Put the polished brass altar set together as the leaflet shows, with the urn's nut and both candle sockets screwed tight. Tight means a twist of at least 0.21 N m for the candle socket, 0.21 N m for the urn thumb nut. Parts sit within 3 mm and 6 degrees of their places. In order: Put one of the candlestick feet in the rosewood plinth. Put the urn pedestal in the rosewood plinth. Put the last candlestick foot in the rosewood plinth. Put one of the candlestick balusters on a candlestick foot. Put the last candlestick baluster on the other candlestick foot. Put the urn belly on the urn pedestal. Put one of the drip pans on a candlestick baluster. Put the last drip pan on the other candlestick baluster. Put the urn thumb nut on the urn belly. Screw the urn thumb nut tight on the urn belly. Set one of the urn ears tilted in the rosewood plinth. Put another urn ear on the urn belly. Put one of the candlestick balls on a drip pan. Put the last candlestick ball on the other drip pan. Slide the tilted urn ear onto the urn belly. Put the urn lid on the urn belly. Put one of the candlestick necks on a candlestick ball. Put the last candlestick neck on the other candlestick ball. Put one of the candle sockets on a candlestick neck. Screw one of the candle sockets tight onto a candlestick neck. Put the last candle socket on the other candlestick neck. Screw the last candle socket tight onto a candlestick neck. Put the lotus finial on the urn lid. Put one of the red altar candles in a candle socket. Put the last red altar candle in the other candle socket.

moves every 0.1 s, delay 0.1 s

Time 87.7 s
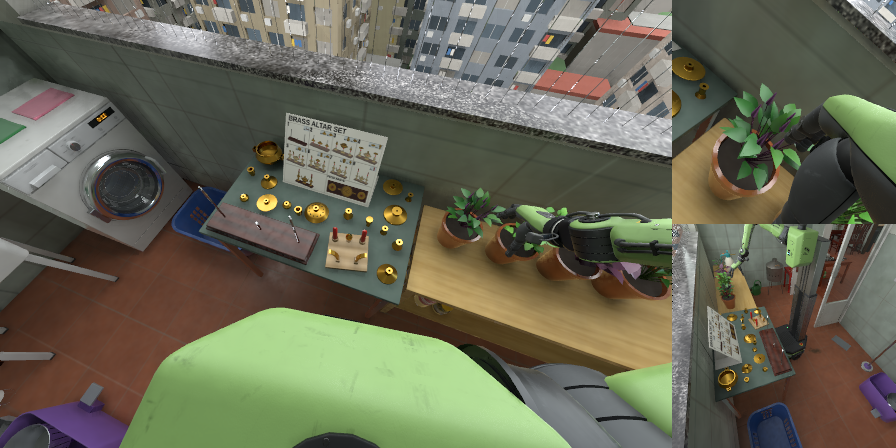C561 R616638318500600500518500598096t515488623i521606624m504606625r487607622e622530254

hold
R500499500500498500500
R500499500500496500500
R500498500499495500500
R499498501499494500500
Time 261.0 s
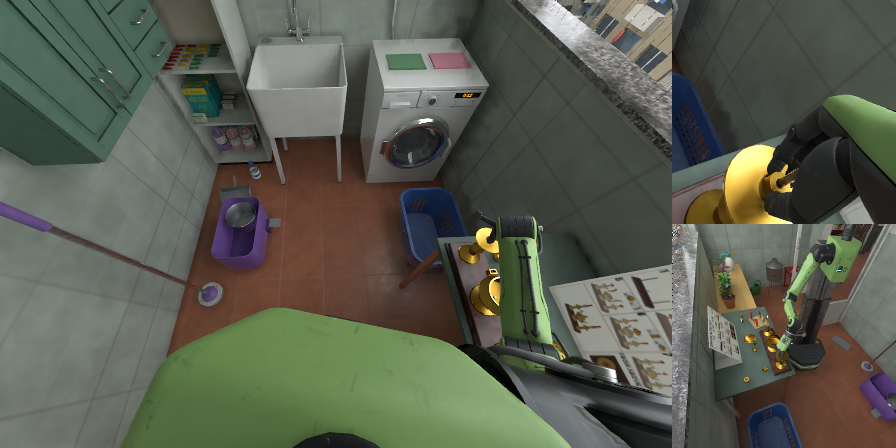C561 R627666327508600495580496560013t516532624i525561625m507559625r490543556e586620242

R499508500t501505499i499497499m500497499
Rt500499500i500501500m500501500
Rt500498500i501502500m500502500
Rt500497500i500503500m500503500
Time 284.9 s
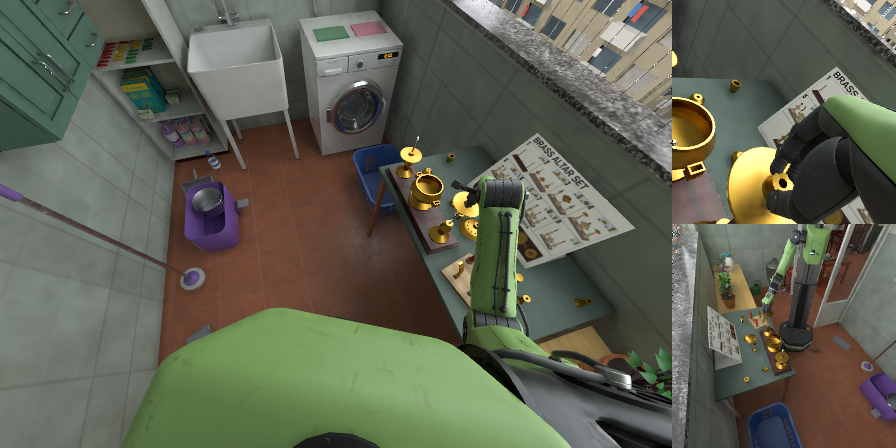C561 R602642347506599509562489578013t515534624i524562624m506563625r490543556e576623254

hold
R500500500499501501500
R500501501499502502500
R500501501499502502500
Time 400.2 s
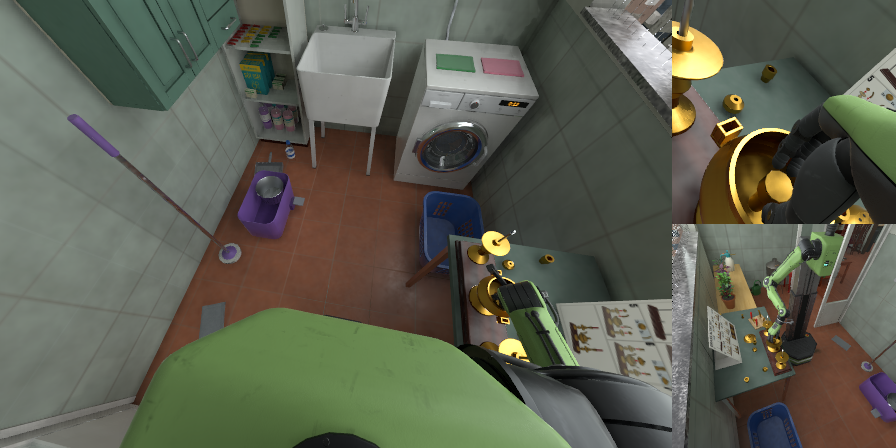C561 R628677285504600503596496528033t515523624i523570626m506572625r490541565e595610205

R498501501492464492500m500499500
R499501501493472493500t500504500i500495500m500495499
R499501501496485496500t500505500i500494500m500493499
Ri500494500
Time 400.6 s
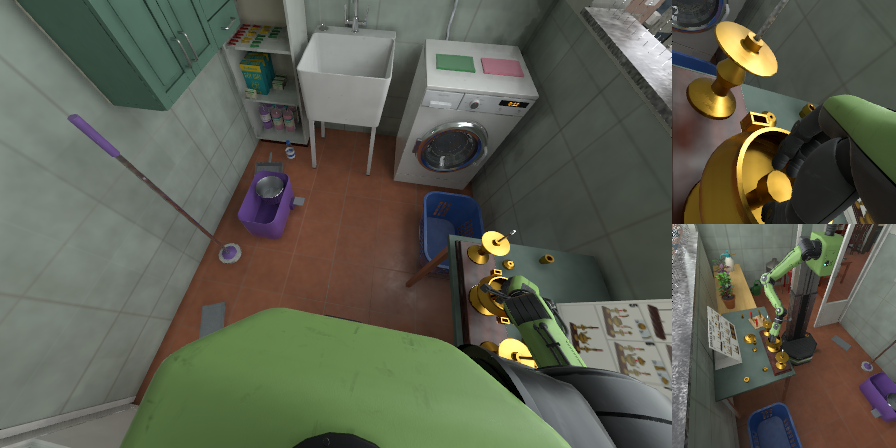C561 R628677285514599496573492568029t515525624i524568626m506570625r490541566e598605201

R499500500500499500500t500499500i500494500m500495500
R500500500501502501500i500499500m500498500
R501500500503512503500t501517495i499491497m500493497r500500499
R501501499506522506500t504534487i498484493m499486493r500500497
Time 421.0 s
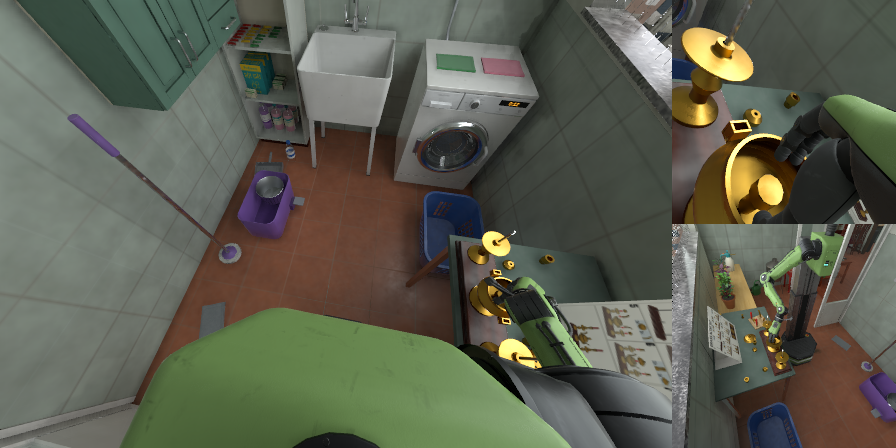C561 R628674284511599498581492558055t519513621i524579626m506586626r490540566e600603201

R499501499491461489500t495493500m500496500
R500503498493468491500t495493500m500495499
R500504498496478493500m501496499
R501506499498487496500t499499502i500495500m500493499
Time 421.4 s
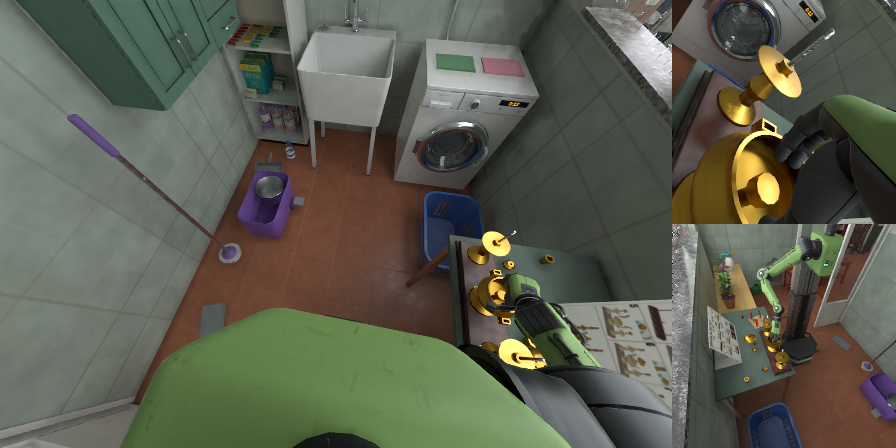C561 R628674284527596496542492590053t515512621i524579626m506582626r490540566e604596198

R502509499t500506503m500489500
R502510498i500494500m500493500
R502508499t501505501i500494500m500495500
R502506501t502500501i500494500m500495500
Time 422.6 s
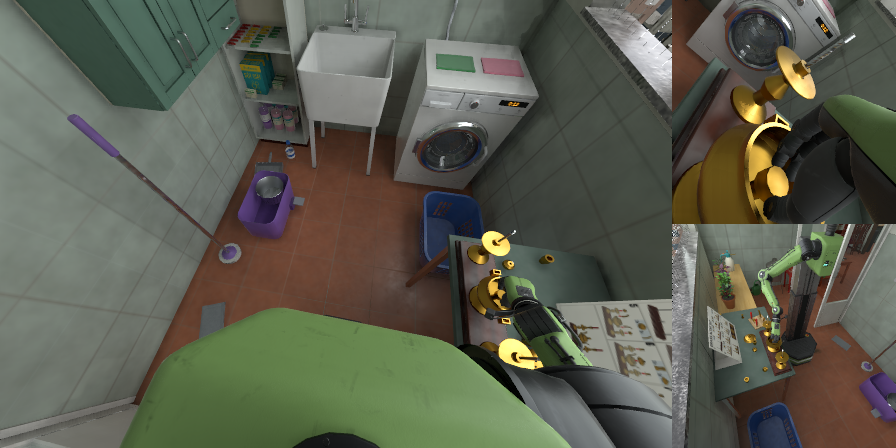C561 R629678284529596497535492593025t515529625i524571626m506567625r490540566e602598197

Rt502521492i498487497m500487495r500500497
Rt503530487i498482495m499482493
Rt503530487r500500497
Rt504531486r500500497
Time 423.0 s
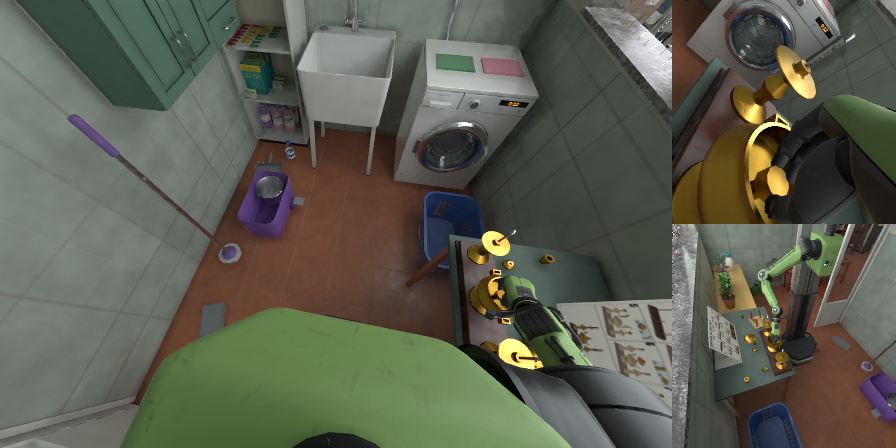C561 R629678284529596497535492593020t515531624i524568625m506563625r490540563e601598197

Rt504534485i497482495m500486494
Rt505537482i496480493m500485493r500500497
Rt506541479i496478492m500484492r500501497
hold
R499500500500505502500r500501497
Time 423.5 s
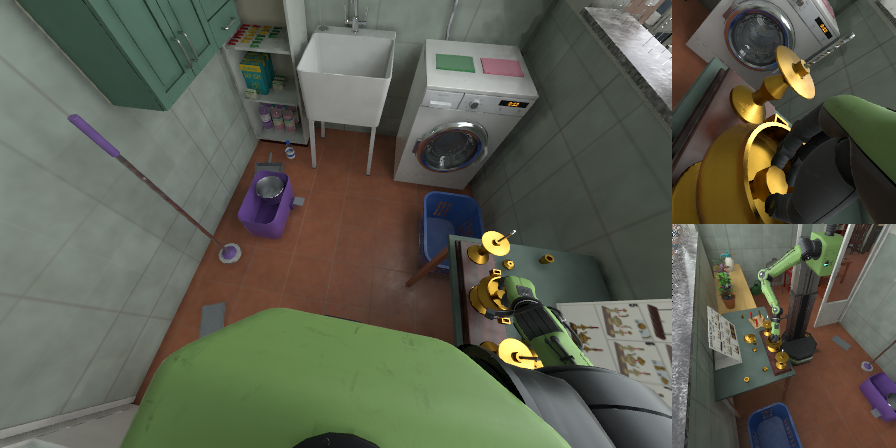C561 R629678284530595497535492593018t515531624i524568625m505561624r490541559e602598198

R500500500502514505500t506541478r500501498
R501499500503522507500
R501499500504525508500
R501500500505525507500r500501499
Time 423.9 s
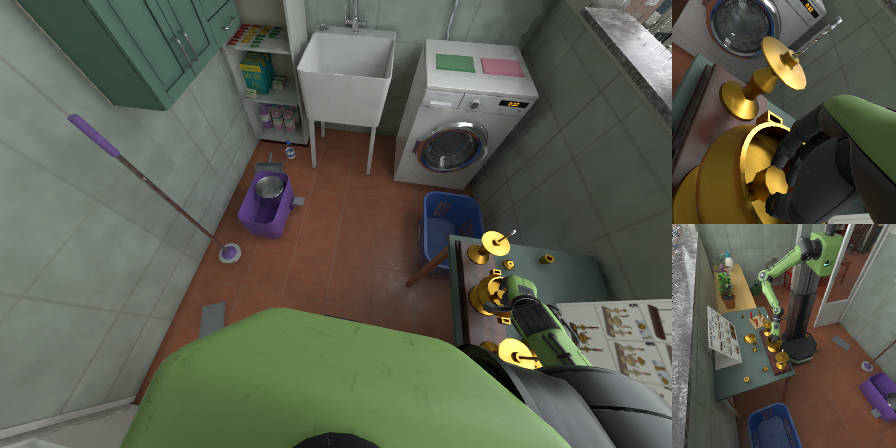C561 R629677284524597495551492586018t514531624i524568625m505561624r490542557e601600199

R501500500505523507500
R501500500505518505500
hold
R500500501501503501500
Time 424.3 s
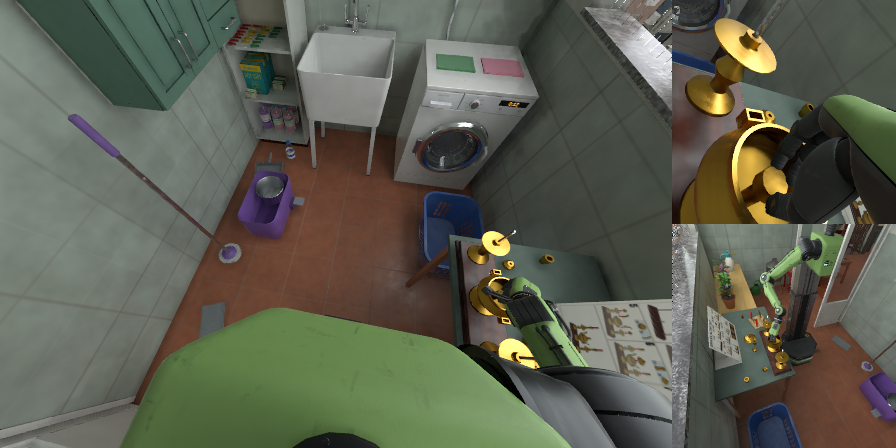C561 R629677284513599496576492565018t514531624i524567625m505561623r490543556e599604201

Rm500485494
hold
Rt503525491i498488497m500492497
Rt500502500i500499500m500499500
Rt500499500i500501500m500501500
Rt500498500i500503500m500503500
Rt501498499i500504500m500505500
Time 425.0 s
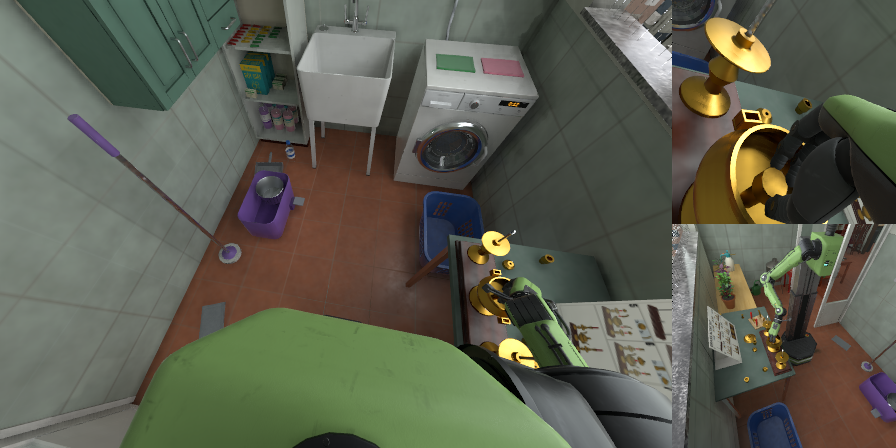C561 R629677284512599497577492563021t514528625i525568626m505561624r490543556e599604201

Rt501494499i500505500m500507501r500499502
Ri499502500m500507501r500499505
Rt501497500i499498500m501504501r500499505
Rr500499505
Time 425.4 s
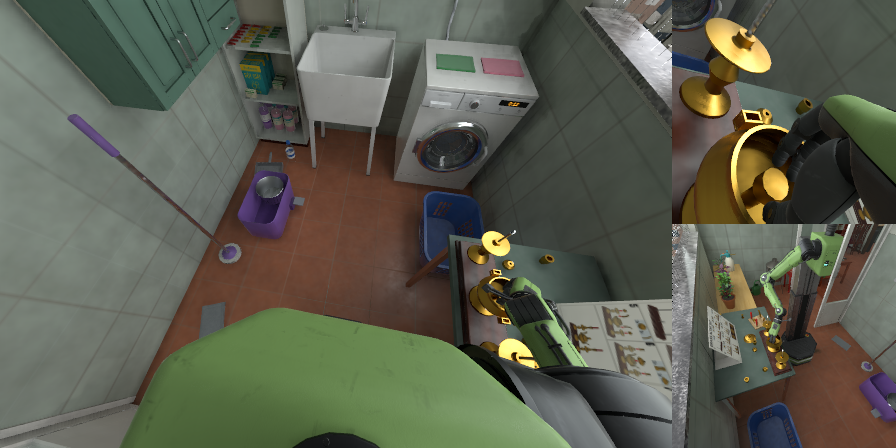C561 R629677284512599497577492563032t515523624i524573626m505567624r490542558e598604201

Rt500501501r500499505
Rr500499505
Rt500501500m500501500
hold
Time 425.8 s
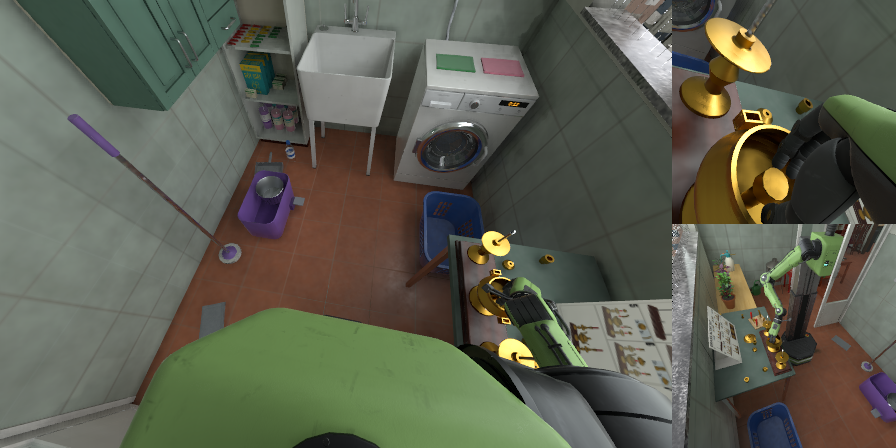C561 R629677284512599497577493563032t515523625i524570626m506569625r490541564e598604201

R500500500501504501500t500506500i500494500m500496501
R499501500504514504500t500505500
R499501501505522506500i500494500m500495500
R499500500506525506500t501500500i500500499m500494500
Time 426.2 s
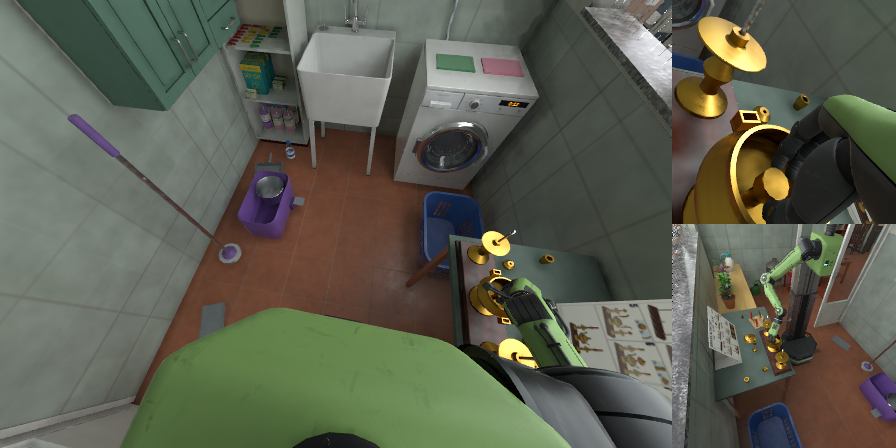C561 R629678284510600498583493556025t515527625i524568626m506567626r490541566e598605201

R500500500505524505500t501500500m500494500
R500500499503523504500t502515496i499490497m500492497r500500499
R500500499502518503500t503531488i497481495m499486492r500500497
Rt506543479i496475492m499479488
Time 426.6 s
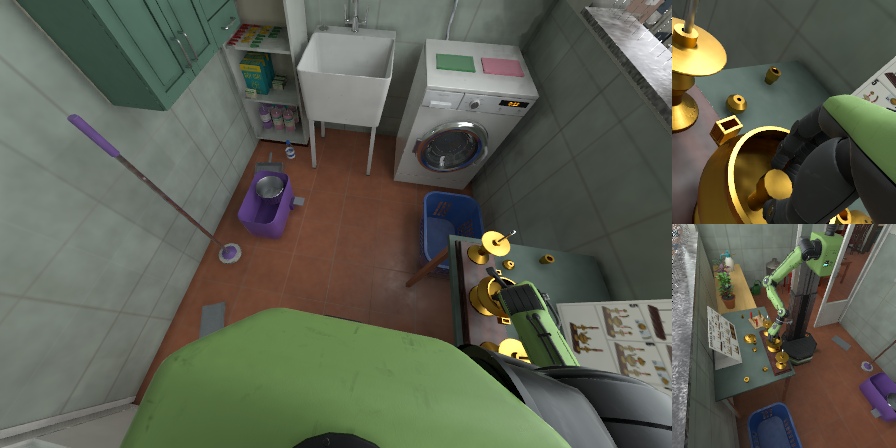C561 R628678284503600504597497524023t515527624i524567625m507565627r490541566e595609205

Rt506540481i496478492m499481490r500500497
R500499500500500500500t507536484i497480493m499483492r500500497
Rt506530488i498483494m498485493
Rt503518495i499490498m499492497r500500499
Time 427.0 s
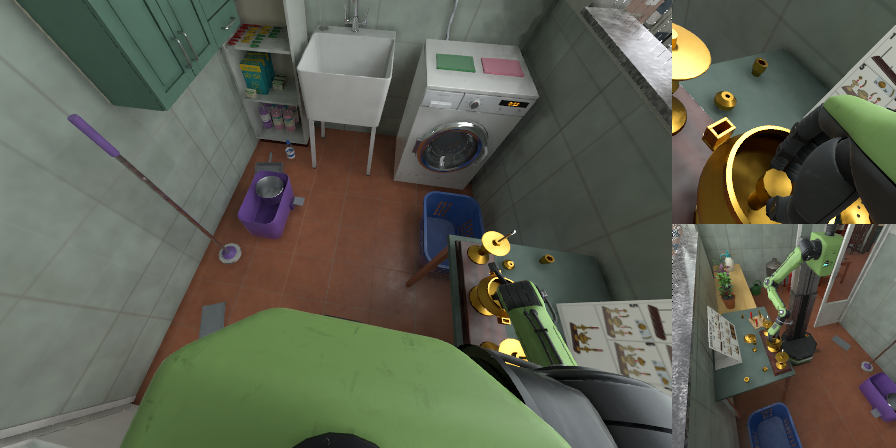C561 R628678284502600504599497516020t513529624i524565626m507564625r490541562e594610206

Rt500502500i499499500m500499500r500500502
Rt500499500i499501500m501501500
Rt500498500i499503500m501503500
R499500500t500497499i499504499m501504499
Rt500497500i500504500m500504500
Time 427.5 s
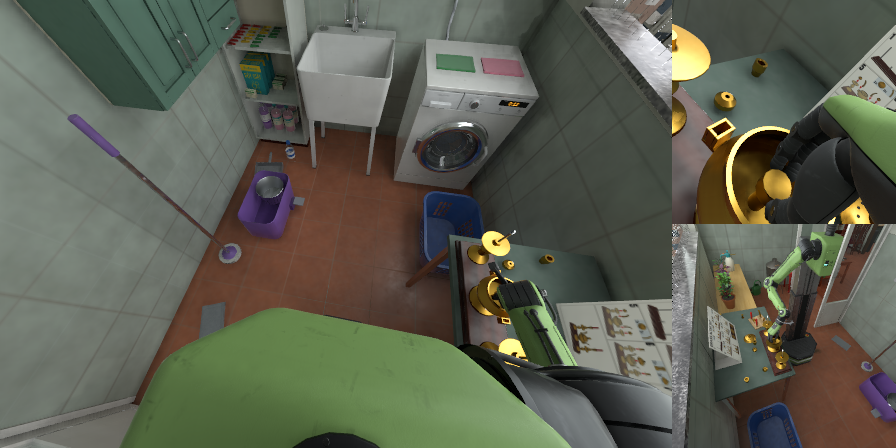C561 R629678284502600504599497516025t513526625i524567626m508566626r490541563e594610206

Rt500497500i500502500m500503500
Rt501499500r500500501
R500500500500497500500i500499500m499501500r500500502
R499499500499492499500t502500500
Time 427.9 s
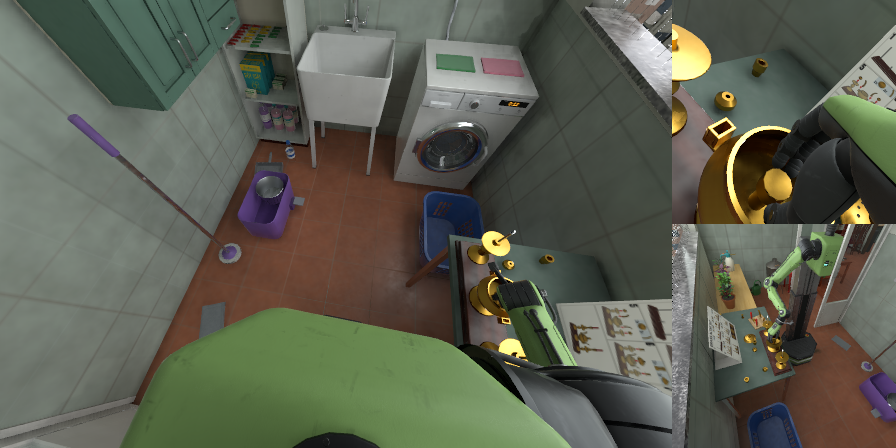C561 R628678284502600505599497516031t513524624i524571626m508570626r490541563e594611206

R499498500496481497500t501500500
R499497501493466493500
R498498501490455490500r500500501
R497501501489452488500
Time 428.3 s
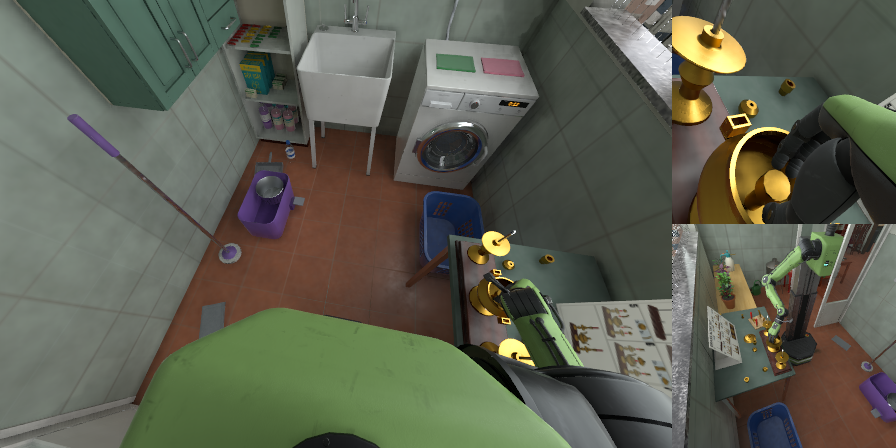C561 R628677284508600499586493551031t514524624i524570626m507570626r490541565e597607203

R497503500490456487500
R498503500493463488500t501500500
R499502500496474492500t501505501i500494500m499494500
R499501500498487496500t501505501
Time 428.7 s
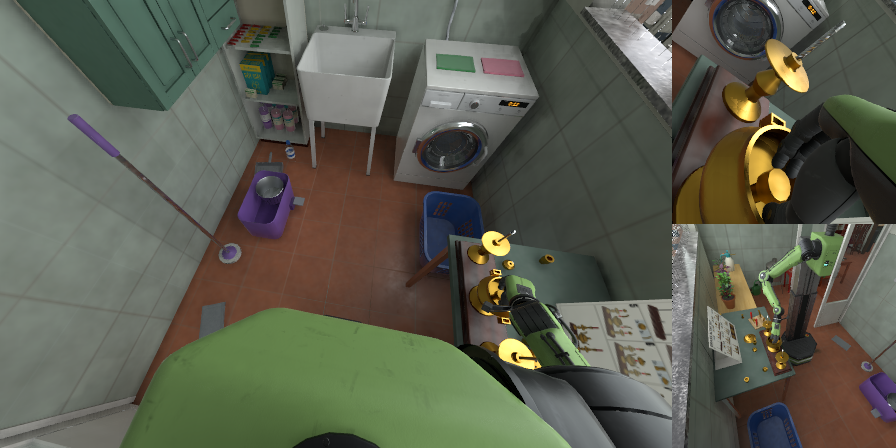C561 R628678285527596496541492591031t515524624i524570626m507570626r490541566e600600198

Rt500505500i500493500m500494500
Rt500502499i500497499m500498499
Rt501517495i498490497m500492497r500500499
Rt503533487i497483494m499485493r500500497
Rt506544478i496476490m499478489
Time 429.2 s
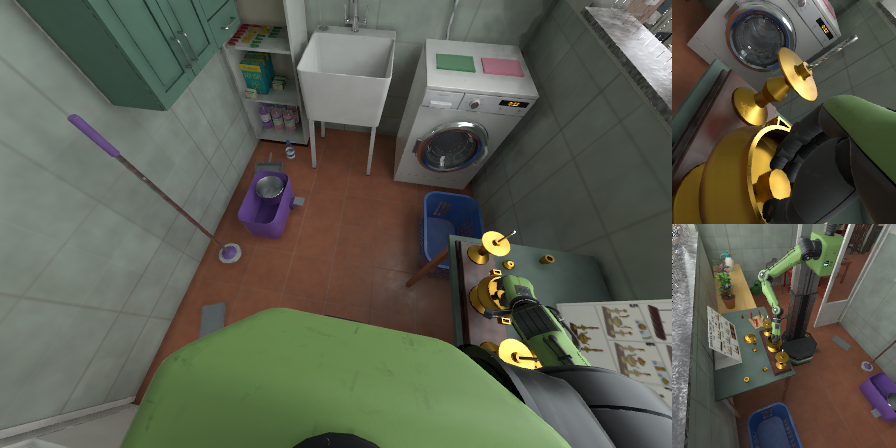C561 R628678285530595497535492593024t515527625i524566626m506566626r490541565e601599197

Rt506542479r500500497
R500499500501506502500i497475491r500500497
R501499500502517505500
R501499500504526508500t505536484i497479493m498482492r500500497
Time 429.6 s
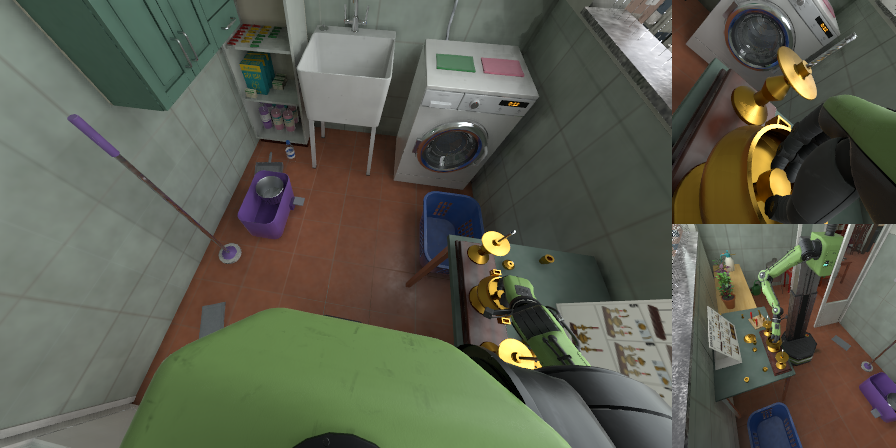C561 R628678285529596497538492592021t514529624i524566626m507565625r490541562e601600198

R501499500506529509500t505531487i495484494m498485493r500501497
R501499499506528509500t507531487i494484494
R501499499506526507500t508532487i495483494r500501497
R501499499505520505500t509536484i496480493m500483493r500501498
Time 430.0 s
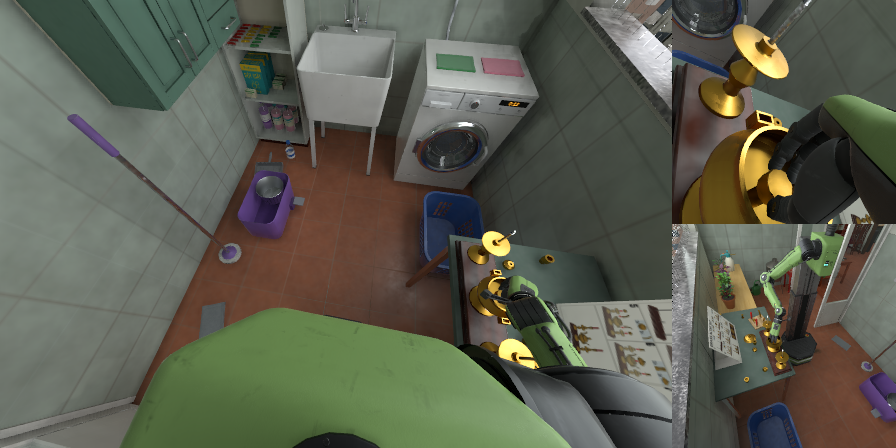C561 R628678285515599496571492570020t512529624i525565626m506564625r490542558e598604200

R501499499503510503500t510540480i496478491m500481491
R500500499501503501500t510542478i495477490m500480491r500501499
Rm499480491
Rt511542478
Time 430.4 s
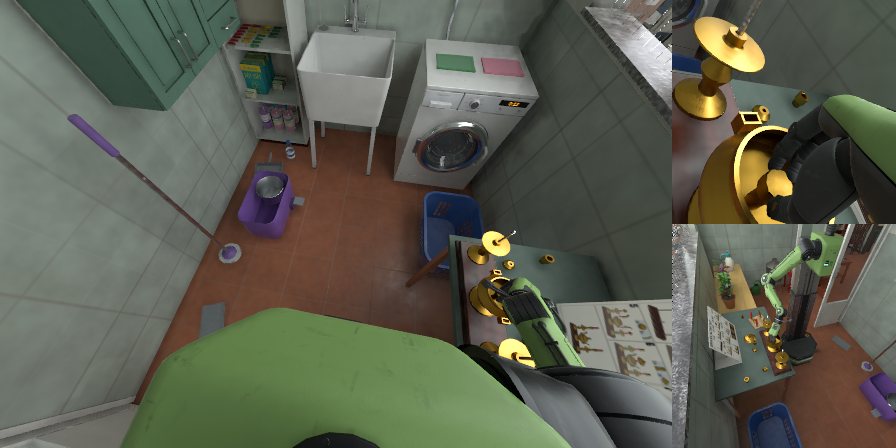C561 R628678285510600498582493556020t513529624i526564626m507564624r490543556e597605201

R500499499501505501500
R500499499504515503500
R500500499506522505500
R500500499505524505500
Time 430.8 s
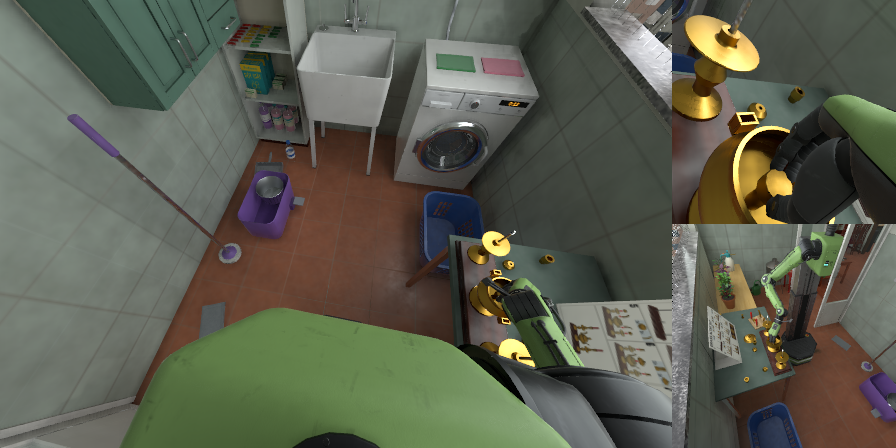C561 R628678284507600499587494549020t513529624i524565626m507564625r490543556e597606202

R500500499504519503500
R500500499502510502500t513543477
hold
hold
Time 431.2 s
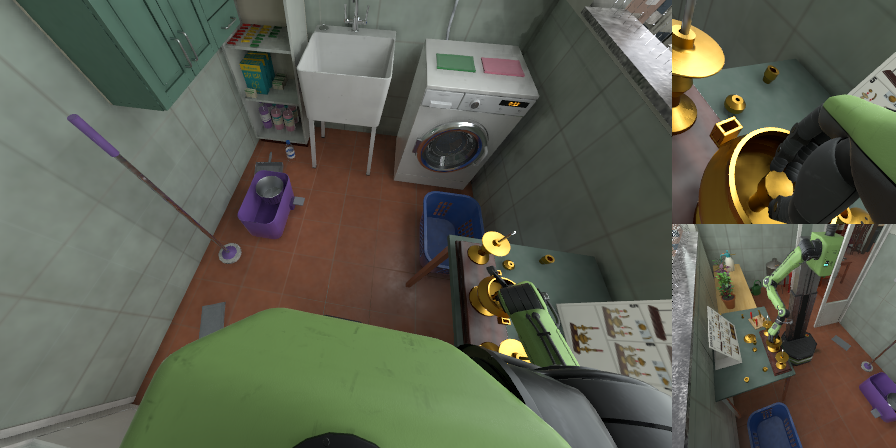C561 R629678284503600504597496525020t511529624i524564625m507564624r490543556e595609204

Rt509526491i498487496m498489496
Rt501503500i500499500m500499500
Rt500499500i500501500m500501500
Rt500498500i499503500m501503500
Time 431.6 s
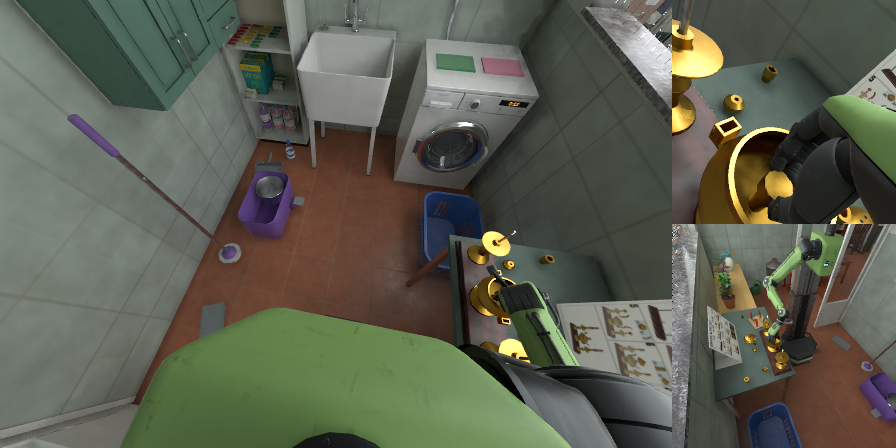C561 R629678284503600504597496525022t511527625i524565626m507565625r490543556e595609205

Rt500497500i499503500m500504500
Rt501494499i500505499m500506500r500499502
R499500500t502496500i500505500m499504501r500499505
Rt503498500i500502500r500499506
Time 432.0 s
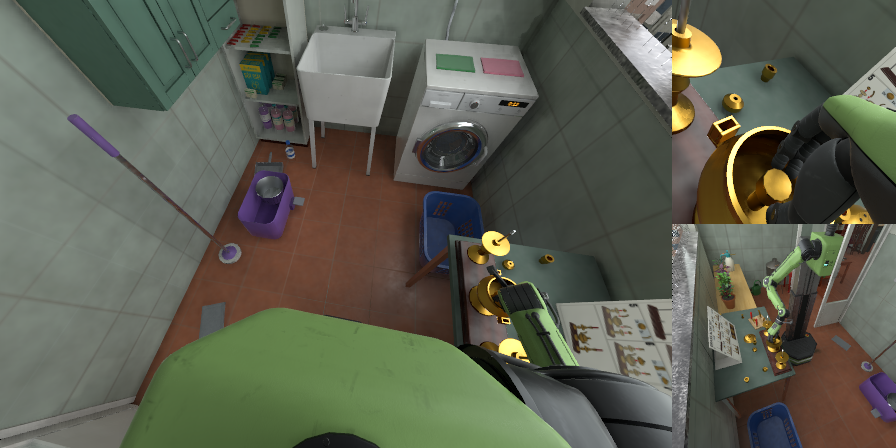C561 R628678284503600504597496524031t511523624i524570625m507569625r490542557e595609205

R500500500499497500500t503501500i500499500r500499505
R499499501499492499500m499501500r500499505
R499498502497483497500r500499504
R498499502493470494500t501501500r500499503
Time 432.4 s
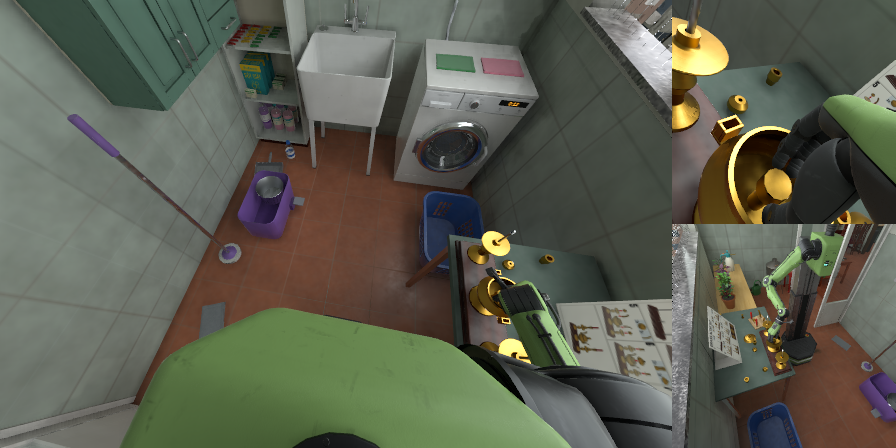C561 R628677285504600503595495532032t514523624i524570625m506571625r490541563e595609204

R498500501491464492500m500499500
R498501501492467492500
R499502501494477494500t500504500i500495500m500495500
R499501500497489497500m500495500
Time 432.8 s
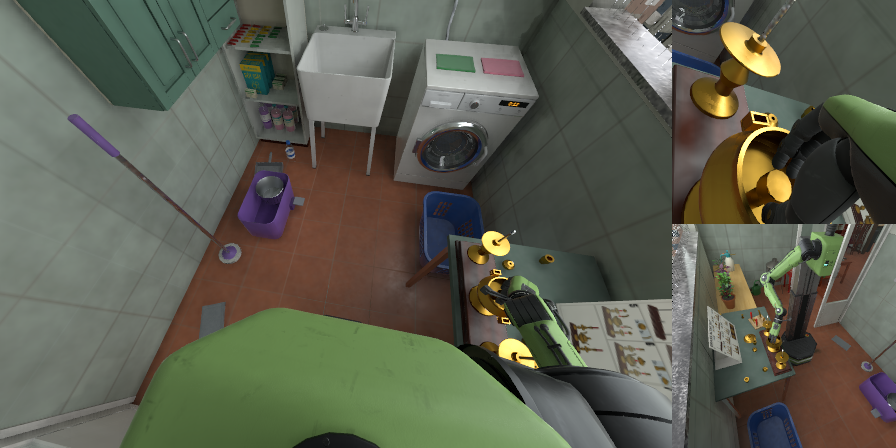C561 R628678285516599495569492572031t515524624i524570625m506570625r490540566e598604201

Rt500504500m500495500
R499500500t500504500i500501500m500495500
R500500500501505502500t501506499i499496499m500497499
R501500500504516505500t502522493i498488496m500489495r500500498
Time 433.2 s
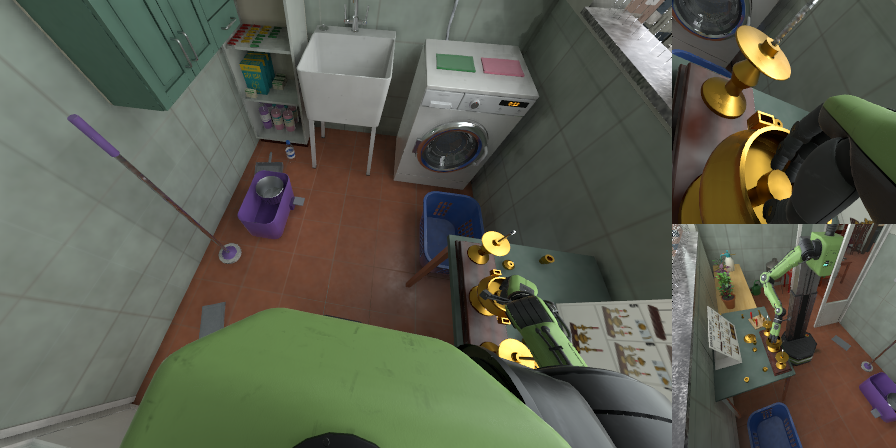C561 R628678285517598495566492575025t515527624i524568626m506566626r490540566e599603200

R501500500507525507500t504536484i497480493m499482491r500500497
R501500499508529508500t504529488i498484495m499485493
R501499499507529507500t507532486i498483494m499484492r500500497
R501499498505527505500t511535484i497482494m500482492r500500497
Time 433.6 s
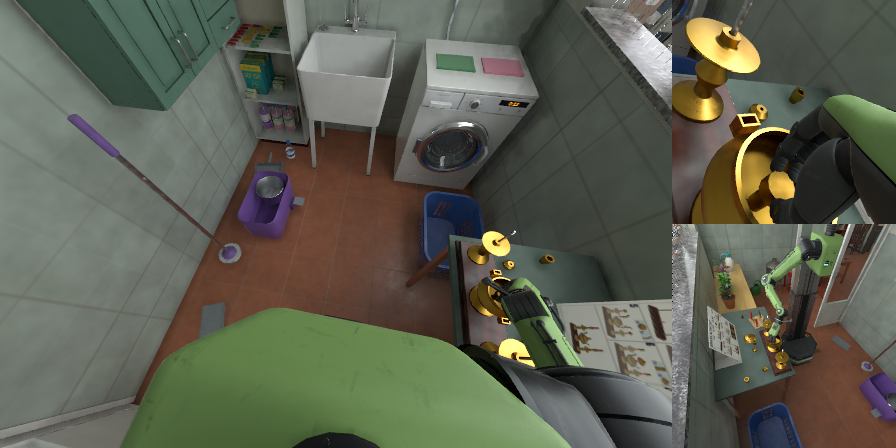C561 R628678285507600501588494547020t509529623i524564625m506565625r490540563e597606202

R501499498503521504500t514539481i496481493m500479490
R500499498502511502500r500500497
Rt516539480
Rt517539480r500501497
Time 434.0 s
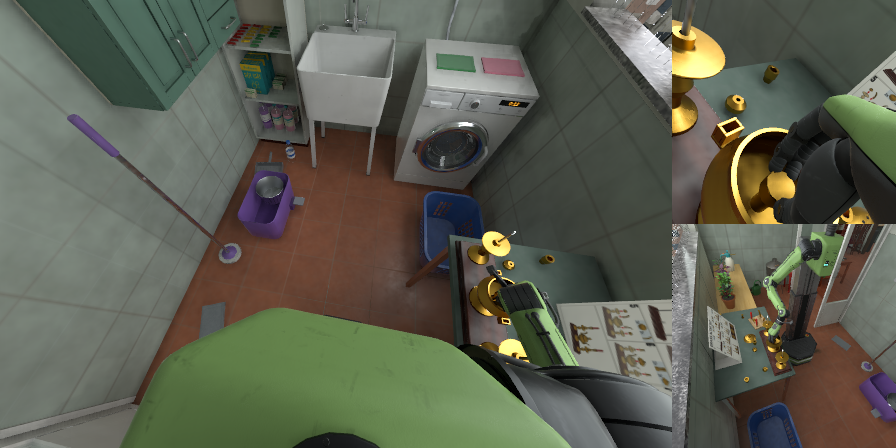C561 R628678285503600504597496525019t507530623i525563625m508565624r490540559e595609205

hold
Rt510523492i497489496m498488495r500500499
Rt501502500i500499500m500499500r500499501
Rt500499500i500501500m500501500
Rt500498500i500502500m500502500
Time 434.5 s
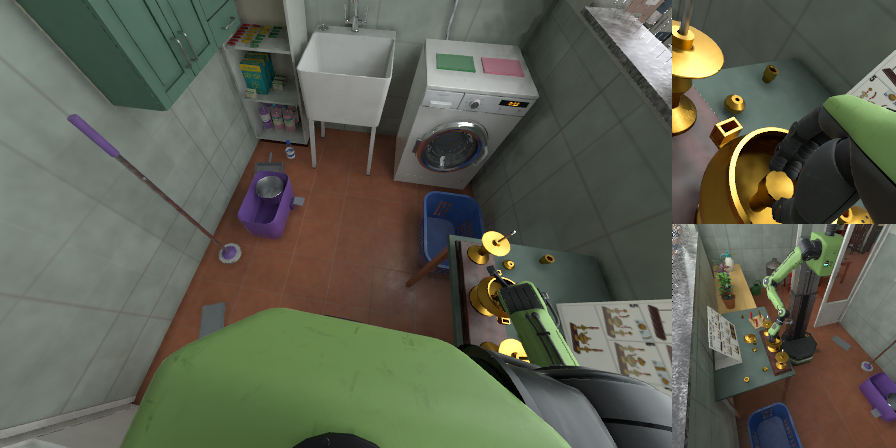C561 R628678285503600504597496525021t508529623i525565625m509566625r490540558e595609205

R499500500t500497500i500503500m500503500r500500501
Rt502494500i499504500m500504500r500500502
Rt504495501i499504500m499504500r500500505
Rt505498501i499502500m498501500r500500505
